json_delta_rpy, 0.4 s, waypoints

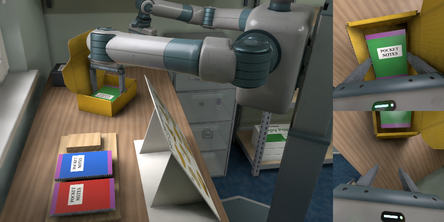R 680 -232 909, 10 1 -99, 99 -11 10, 70. L 706 2 822, 0 1 -100, 100 9 0, 123. Base. Camera -84 1063 1492, 37 -78 -50, -90 -44 3

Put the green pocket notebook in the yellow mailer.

{"right": {"position": {"x": -0.2, "y": 0.0, "z": 0.1}}, "left": {"position": {"x": -0.4, "y": 0.1, "z": -26.6}, "rotation": {"roll": -0.5, "pitch": -0.3, "yaw": 0.0}, "grip": 1.00}}
